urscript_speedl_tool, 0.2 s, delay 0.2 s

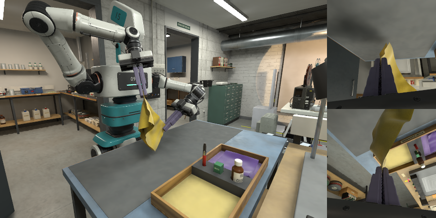R -74 61 577, 22 86 -46, 97 -15 19, 2. L 4 239 714, -68 59 -43, 61 13 -79, 2. Base. Camera 364, 0 20 98, 100 1 0

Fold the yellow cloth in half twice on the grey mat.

speedl(in_tool([0.055, -0.028, 0.030, 0.14, 0.23, 0.37]), a=5) # right
rq_move(248) # right
speedl(in_tool([0.035, -0.036, -0.053, -0.08, 0.36, -0.03]), a=5) # left
rq_move(248) # left
set_base([0.000, 0.000, 0.00])
